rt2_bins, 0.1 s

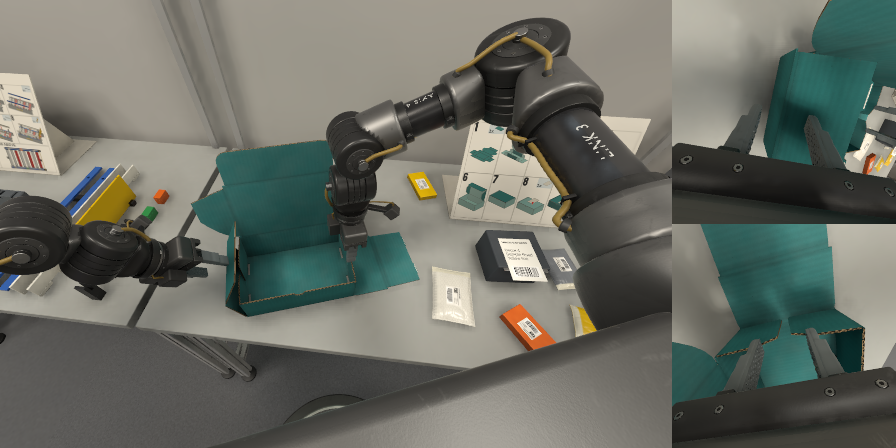R 472 -134 94, 1 0 -100, -100 3 -1, 51. L 478 167 117, 24 -49 -84, -3 -86 50, 52. Head -14 52. Camera 121 -17 651, 60 -15 -79, -24 -97 0

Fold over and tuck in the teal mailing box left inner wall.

0 128 128 128 128 128 128 135 127 122 130 128 128 128 84 128 128
